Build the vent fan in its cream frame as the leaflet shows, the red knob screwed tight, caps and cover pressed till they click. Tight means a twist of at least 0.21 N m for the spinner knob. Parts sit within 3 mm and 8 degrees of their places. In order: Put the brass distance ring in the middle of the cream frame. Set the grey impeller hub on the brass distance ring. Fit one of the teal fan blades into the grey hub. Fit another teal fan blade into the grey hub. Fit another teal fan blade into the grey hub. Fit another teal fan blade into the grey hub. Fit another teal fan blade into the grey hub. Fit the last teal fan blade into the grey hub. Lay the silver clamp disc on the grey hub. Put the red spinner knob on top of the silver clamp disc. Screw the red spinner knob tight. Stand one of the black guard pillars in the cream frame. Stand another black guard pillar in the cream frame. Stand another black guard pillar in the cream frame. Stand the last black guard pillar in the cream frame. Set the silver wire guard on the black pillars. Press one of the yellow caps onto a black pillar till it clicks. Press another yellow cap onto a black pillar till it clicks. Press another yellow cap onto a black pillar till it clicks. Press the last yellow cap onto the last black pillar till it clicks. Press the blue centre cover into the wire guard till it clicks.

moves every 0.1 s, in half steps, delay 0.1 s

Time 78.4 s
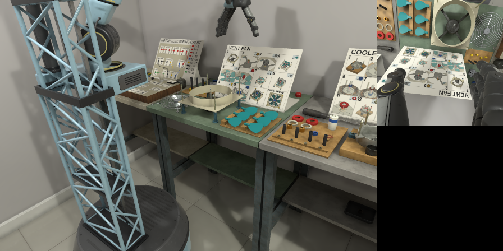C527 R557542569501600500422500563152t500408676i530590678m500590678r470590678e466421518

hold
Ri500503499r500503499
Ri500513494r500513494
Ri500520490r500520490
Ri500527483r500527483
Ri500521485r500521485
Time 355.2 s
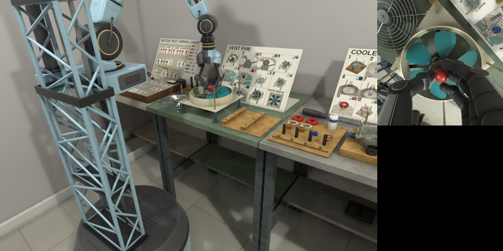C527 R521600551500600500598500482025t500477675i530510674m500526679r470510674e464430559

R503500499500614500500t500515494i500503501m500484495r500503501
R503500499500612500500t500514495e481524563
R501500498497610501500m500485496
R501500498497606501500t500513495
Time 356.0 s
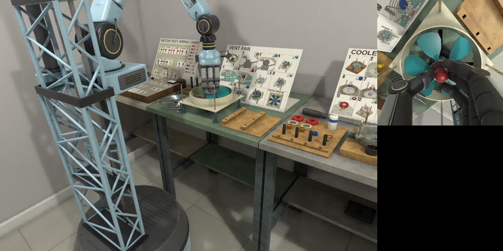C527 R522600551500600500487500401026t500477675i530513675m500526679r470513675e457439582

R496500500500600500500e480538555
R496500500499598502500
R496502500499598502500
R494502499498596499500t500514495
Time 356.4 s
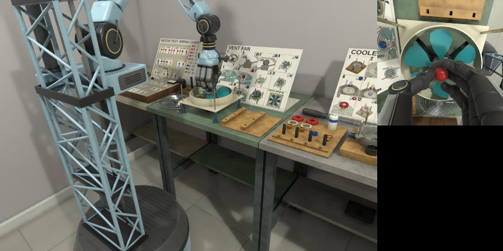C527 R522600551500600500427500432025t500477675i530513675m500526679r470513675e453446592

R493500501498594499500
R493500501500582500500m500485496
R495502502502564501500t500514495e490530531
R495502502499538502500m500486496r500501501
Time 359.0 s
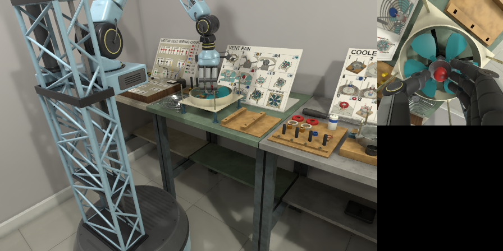C527 R521600551500600500487500401041t500466676i530531678m500531678r470531678e456441585

R501500498500398500500e516474451
R501498498500396500500
R500498500502394501500
R501498498502394501500
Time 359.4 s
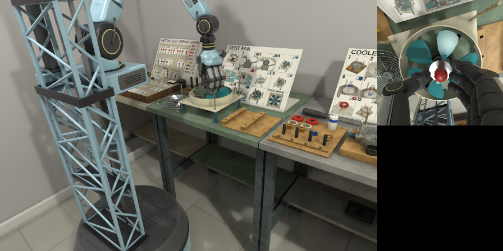C527 R521600551500600500549500413041t500466676i530531678m500531678r470531678e459435574

R501498498502394501500
R500500500500392500500
R503500499500390500500e517486452
R501500498502402501500
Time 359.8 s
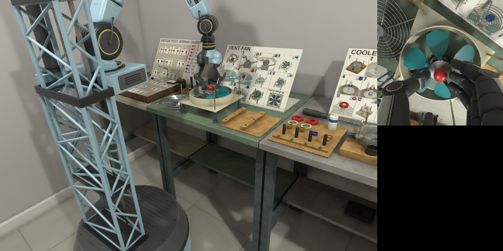C527 R521600551500600500598500481041t500466676i530531678m500531678r470531678e463431562

R500498500502422501500
R500498500502450501500
hold
R500500500500496500500
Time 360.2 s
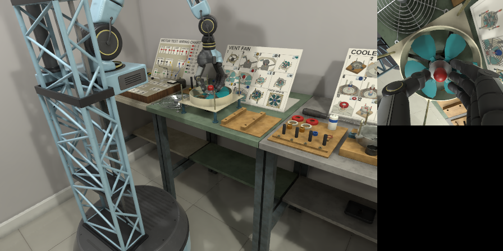C527 R522599550500600500595500530041t500466676i530531678m500531678r470531678e466429555

hold
R500500500
Rt500504500i500496500m500497500r500497500
Rt500507500i500493500m500493500r500493500
Rt500510500i500490500m500490500r500490500
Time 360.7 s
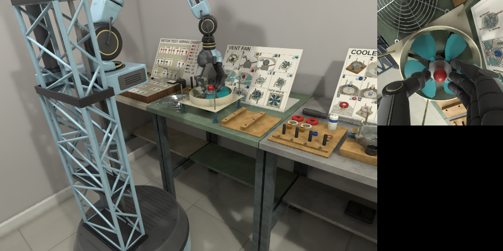C527 R522599550500600500595500530040t500467676i530530678m500531678r470530678e466429554

Rt500505500i500495500m500496500r500496500
Rt500499500i500495500m500501500r500495500
Rt500506498i500498499m500497499r500498499
Rt500516495i500494498m500491498r500494498
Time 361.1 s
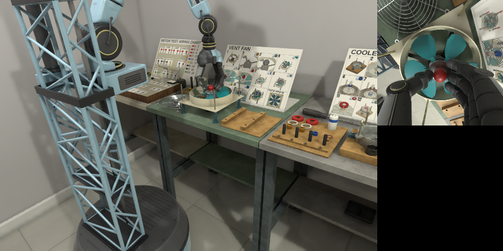C527 R522599550500600500595500530029t500472676i530522678m500526678r470522678e466429554

Rt500525490i500490496m500486496r500490496
R500500500500506500500t500525490i500490497m500485496r500490497
R502500501500516500500t500524490i500492498m500483495r500492498
R503498502500536500500t500522491m500482495
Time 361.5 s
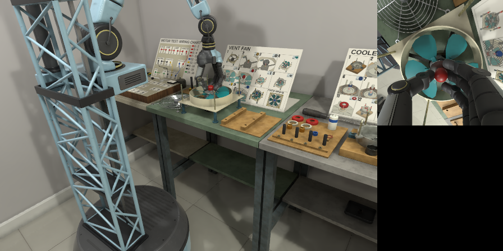C527 R521600550500600500596500529025t500477675i530512675m500526678r470513675e466429554

R503500502500556500500t500520492i500499500r500499500
R503500502500578500500t500518493i500502501m500483495r500502501e486512545
R503500502498596499500t500515494i500503501m500485496r500503501
R503500502497608501500t500513495i500504501m500486496r500504501
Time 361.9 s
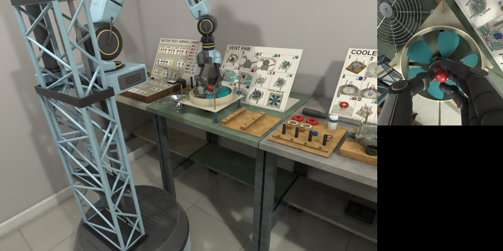C527 R521600550500600501600500493025t500477675i530509674m500526678r470510674e464430559

R503500499499610502500i500503501r500503501
R503502499500610500500t500512496
R500500500498608499500t500513495
R500500500498606499500t500514495
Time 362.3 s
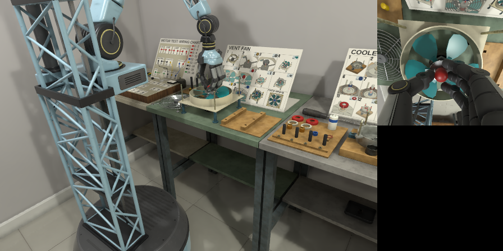C527 R521600551500600500567500426026t500477675i530513675m500526678r470513675e461434570

R500502500500604500500
R498502499500602500500e482532556
R498502499500602500500
R497502498499602502500
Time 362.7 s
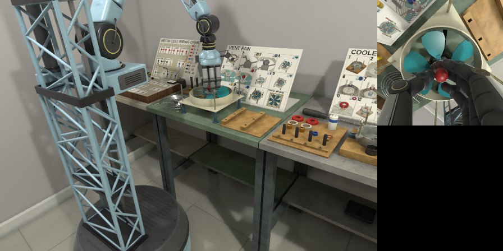C527 R522600551500600500500500400025t500477675i530513675m500526678r470513675e457439581

R497502498499600502500
R496502500500598500500
R494500499498596499500e481538551
R493502501500596500500
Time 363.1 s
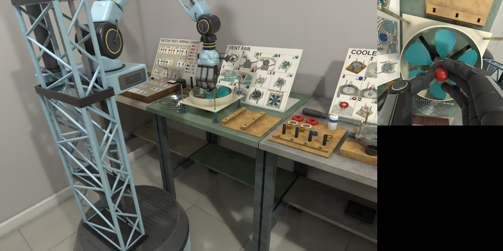C527 R522600551500600500435500424025t500477675i530513675m500526678r470514675e454446591

R495502502499596502500
R495502502499586502500
R494502503500570500500e485532535
R492502502500542500500
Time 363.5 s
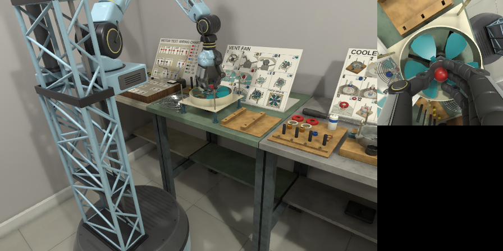C527 R522600551500600500402500479026t500476676i530513675m500526678r470513675e451453600

R494502503500518500500
hold
hold
Rt500512496m500488497
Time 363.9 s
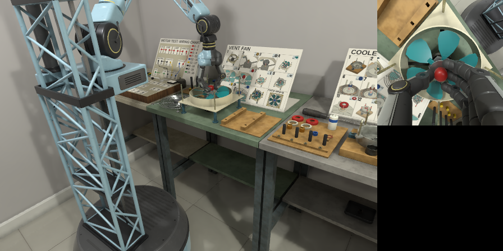C527 R522600551501600500400501498026t500476676i530513675m500525678r470513675e450456603

Rt500505499m500495499
Rt500499500m500501500
R494502503501496503500i500501500r500501500
R495502502501488503500i500502500m500501500r500502500
R497502501500476500500t500500499m500502500
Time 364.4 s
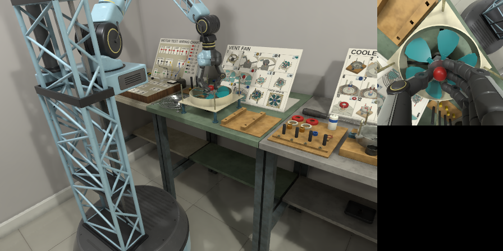C527 R521600551500600500400500496029t500473676i530513676m500526679r470514675e449456603

R497500501500454500500t500499499i500503500m500503500r500503500
R497500501500432500500t500495500i500508501m500506500r500508501
R498500499502416501500t500492500i500514502m500506500r500513502e512468463
R499500497502408501500i500512502m500503500r500512502
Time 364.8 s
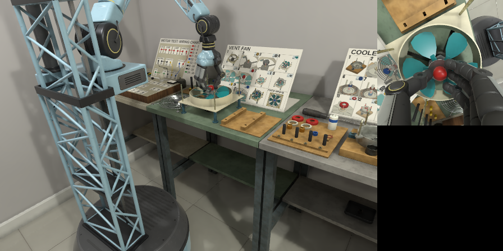C527 R521600551500600500408500460037t500470676i530519676m500531679r470520676e451452599

R500500500500406500500t500498500i500509502
R500498500500406500500m500498500r500504501
R500498500500406500500
R501498498502404501500i500501500e518468455
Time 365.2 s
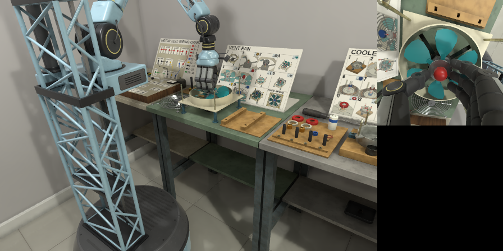C527 R521600551500600500453500412042t500466676i530530678m500532679r470530678e454445590

R501500498502402501500r500501500
R500500500502400501500
R500500500500398500500
R501498498500398500500
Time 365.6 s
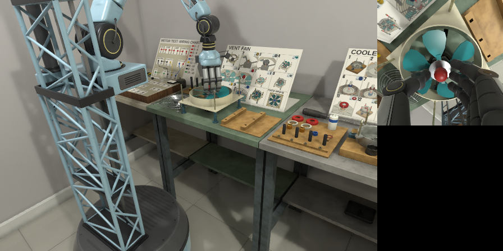C527 R521600551500600500521500402041t500466676i530531678m500531679r470531678e458439580

R501498498502398501500
R501498498502396501500e518478448
R501500498502394501500
R500500500500392500500
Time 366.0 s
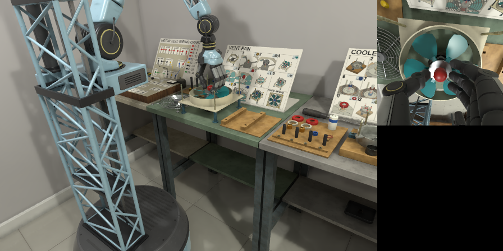C527 R521600550500600500582500443041t500466676i530531678m500531679r470531678e461433569

R500498500502390501500
R501498498502398501500
R501498498502418501500
R500500500500444500500
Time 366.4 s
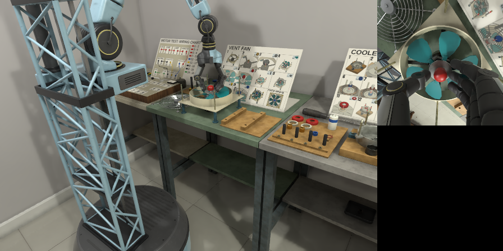C527 R522600550500600500599500513041t500466676i530531678m500531679r470531678e465430558

R499500502500474500500
hold
hold
hold
Rt500503500i500496500m500496500r500497500
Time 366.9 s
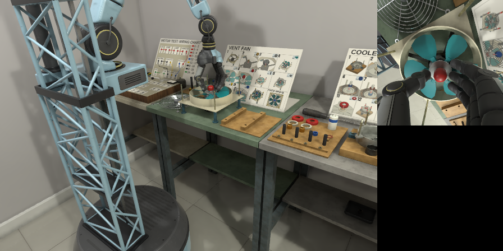C527 R522600550500600500595500530041t500466676i530531678m500531679r470531678e466429555

Rt500507500i500493500m500492500r500494500
Rt500510500i500494500m500494500r500491500
Rt500505500i500494500m500494500r500495500
Rt500505500i500494500m500499499r500495500
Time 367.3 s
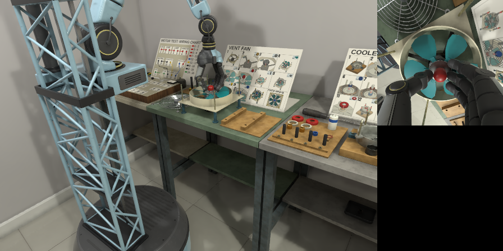C527 R522600550500600500595500530029t500473676i530525678m500525679r470524678e466429555

Rt500504499i500498500m500496499r500499500
Rt500514495i500495498m500491497r500495498
Rt500522491i500491496m500486495r500491496
R502500501500504500500t500523490i500491496m500485495r500490496
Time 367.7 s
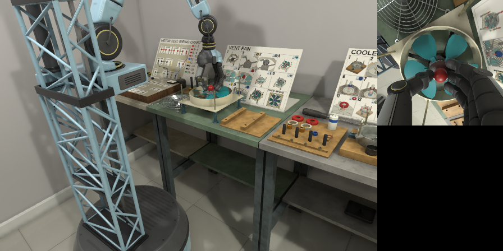C527 R521600550500600500595500530026t500476676i530519677m500525679r470520677e466429555

R503498499500512500500t500522491i500493498m500483495r500492498
R504498500500528500500
R504498500500552500500t500519492i500499500r500499500e490508526
R504498500500574500500t500518493i500501500m500483495r500501501
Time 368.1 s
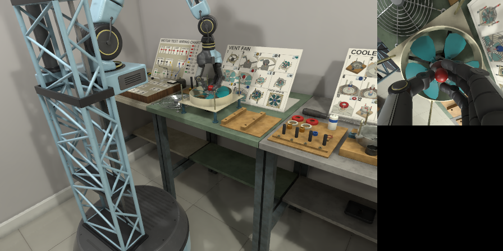C527 R521600550500600500599500517025t500478675i530511674m500526679r470510674e465429556

R503500502498594499500t500516494i500502501m500484496r500502501
R503500499498606499500t500514495i500503501m500485496r500503501
R503500499498612499500
R503500499500612500500t500513496m500486496r500502501e482524561
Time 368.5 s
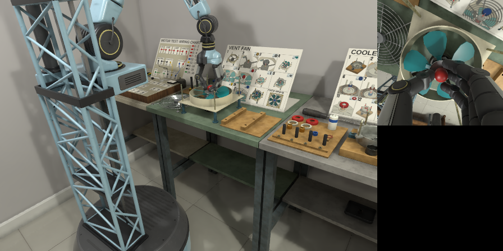C527 R521600551500600500588500453025t500477675i530513675m500526679r470513675e462432564

R502500501500610500500
R502500501498608499500
R502500501498606499500t500512496r500501500
R506500501498604499500t500511496i500502501
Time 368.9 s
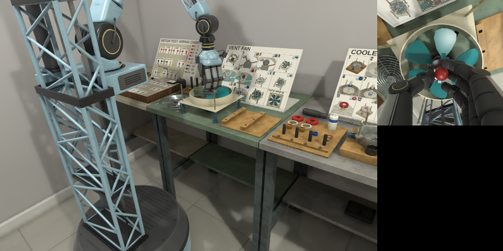C527 R520600551500600500532500405025t500478675i530514675m500526679r470514676e458436576

R507502499500604500500t500510496m500486496r500501500
R503502499500604500500e484538557
R505502498498602499500m500487496r500501500
R509500496498600499500
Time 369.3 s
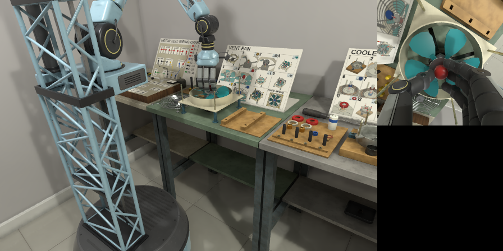C527 R520600552500600501461500408023t500478675i530515676m500525679r470515676e455442587

R505500496498598499500
R504500493498598499500
R505500491498596499500t500512496m500490497e490542547
R504500489500588500500e493540542
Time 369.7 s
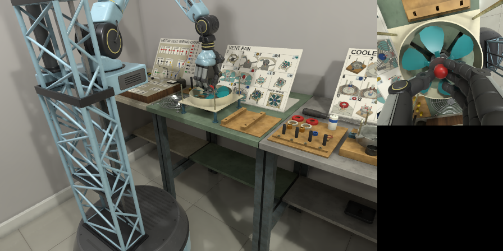C527 R521600553500600500412500452022t500477675i530515676m500523678r470516676e451450597

R500500491500576500500t500513495i500499500r500499500
R500500488498554499500
R499500486497528501500
Rt500512496
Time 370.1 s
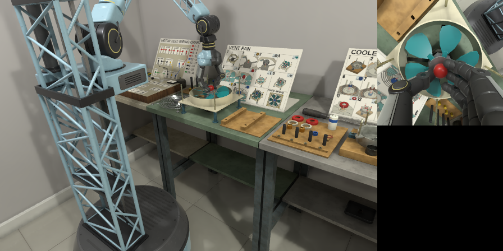C527 R522600553500600501400500495020t500478675i530515676m500522678r470515676e449456603

Rt500511496i500501500m500493498r500501500
hold
Rt500505498m500496499
Rt500501500i500499500m500499500r500499500
Rt500499500i500501500m500501500r500499500
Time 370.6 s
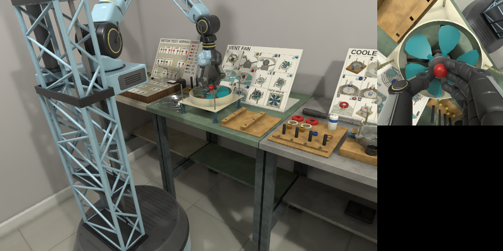C527 R522600553500600500400500496021t500477675i530516676m500522678r470516676e449456604

R496500486500502500500r500501500
R498500492500494500500t500501499i500502500m500500499r500502500
R497500496500484500500t500501499i500502500m500500499
R497500496500466500500t500498499i500506500m500504499r500506500
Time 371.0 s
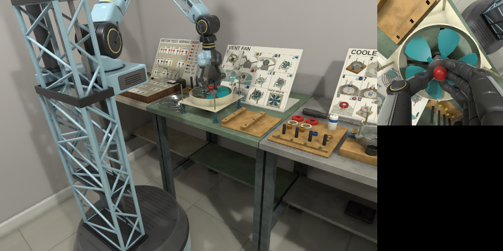C527 R521600552500600500400500494028t500473676i530517676m500525678r470516676e450456603

R497500496500444500500t500493499i500512501m500508499r500512501
R498500499500424500500t500492500i500512502m500507500r500512502e509472471
R500500500500412500500t500493500m500503501r500509502
R500500500500408500500t500498500
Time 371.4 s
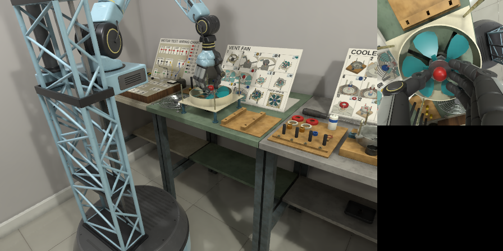C527 R521600551500600500412500453041t500467675i530528678m500531678r470528677e451452599

R501498498500406500500t500501500i500502500
R499498497500406500500e514468455
R500500500502404501500r500501500
R500500500502402501500
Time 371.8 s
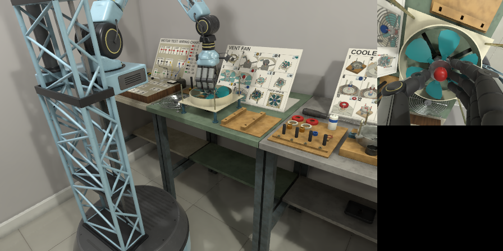C527 R521600551500600500460500408041t500466675i530531678m500531678r470530678e454445590

R501498498500402500500
R499498497500400500500e516472451
R500500500500398500500
R501500498502396501500
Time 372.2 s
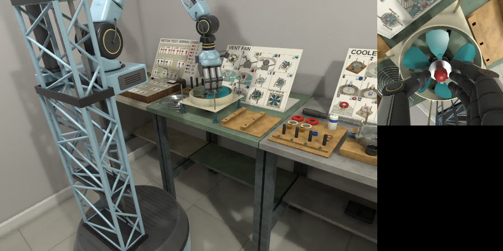C527 R521600551500600500530500405041t500467675i530531678m500531678r470531678e458438579

R501498498502396501500
R501498498502394501500
R502498501502394501500e516482451
R501500498500392500500
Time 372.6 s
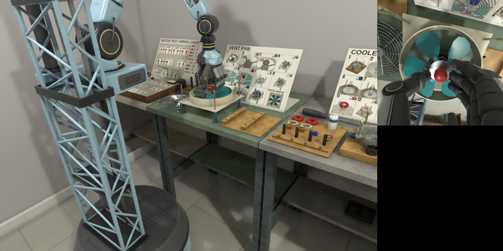C527 R521600551500600500587500451041t500467675i530531678m500531678r470531678e462433568

R500498500500404500500
R500498500502422501500
R503498499502448501500
R501500498500476500500
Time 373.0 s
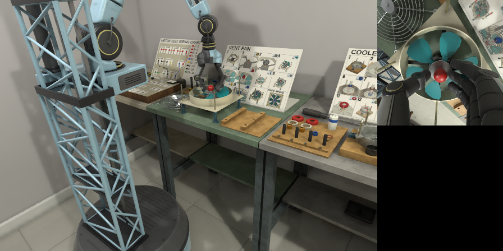C527 R522600551500600500599500512041t500467675i530531678m500531678r470531678e464430559

hold
hold
hold
Rt500503500i500497500m500496499r500497500
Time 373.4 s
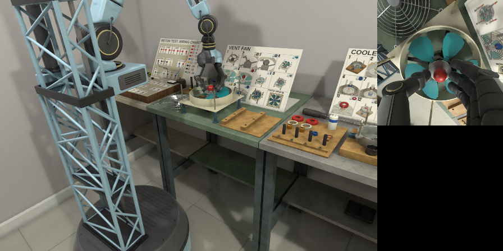C527 R522600550500600500598500518041t500467675i530531678m500531678r470531678e465430557

Rt500506500i500493500m500492499r500493500
Rt500509500i500490500m500489500r500490500
Rt500511500i500489500m500489500r500489500
Rt500511500i500489500m500501500r500489500
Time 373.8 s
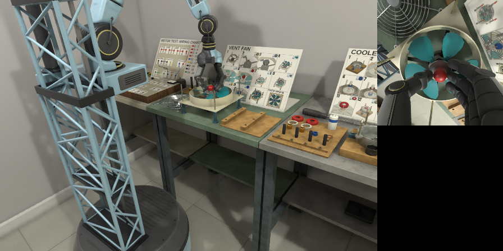C527 R522600550500600500598500518028t500473676i530523678m500524678r470523678e465430557

Rt500503498i500500499m500497498r500500499
Rt500512495i500498498m500490497r500498498
Rt500520491i500494496m500484495r500494496
R502500501500506500500t500522491i500492497m500484495r500492497
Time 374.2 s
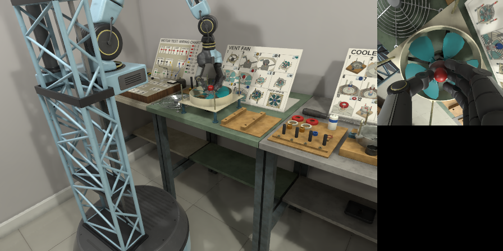C527 R521600550500600500598500518026t500476675i530517677m500525678r470518677e465430557

R502500501500514500500t500523490i500492497m500482494r500492497
R502500501500532500500i500495499m500481494r500495499
R503500502500554500500m500480494
R503500502500578500500t500522491
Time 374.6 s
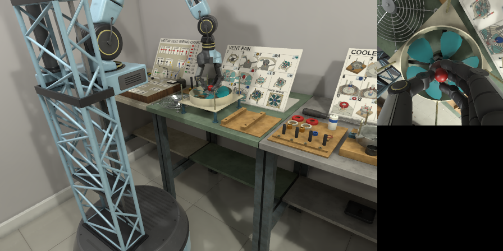C527 R521600550500600500600500503024t500477675i530509674m500526678r470509674e464430559

R503500502500596500500m500479494e484518553
R503500502498608499500
R503500504498610499500
R508500507498610499500m500478493
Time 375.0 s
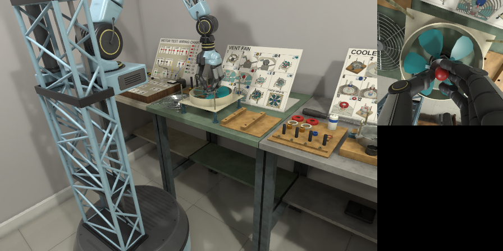C527 R520600550500600500581500441024t500478675i530508674m500526679r470508674e462433568

R506500501500608500500t500522490m500479493
R510500503498608499500
R511500501498608499500
R513500501498608499500m500480494
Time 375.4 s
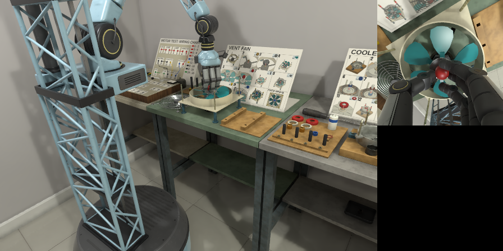C527 R520600551499600500520500402023t500480674i530506673m500527679r470508674e458438578

R509500496499606497500t500520491m500479493e484538557
R507500495499602497500i500505502e483538555
R507500492498602499500e485538551
R503500490500600500500e488536546
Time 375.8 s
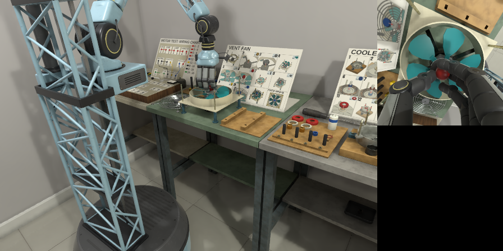C527 R521600552500600500451500413023t500481674i530502671m500527680r470508674e454444590

R500500491500594500500e490536543
R499500490498578499500
R497500489498560499500
R495500488500536500500
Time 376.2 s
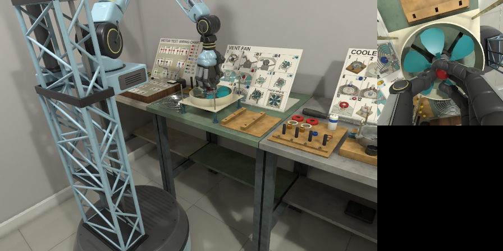C527 R522600553500600500412500453023t500481674i530499669m500527680r470508674e451451598

hold
R492500489
hold
Rt500516493i500509505m500482495
Rt500507497i500503502m500492498
Rt500499500i500501500m500501500
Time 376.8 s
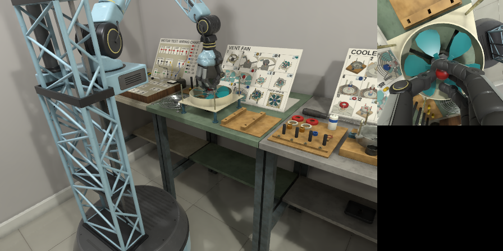C527 R522600553500600500408500461023t500481674i530498669m500527680r470508674e451453600

Rr500501500
Ri500503501m500502500r500502500
Rt500502499i500503501m500502500
Rt500501499i500504501m500503500r500503500
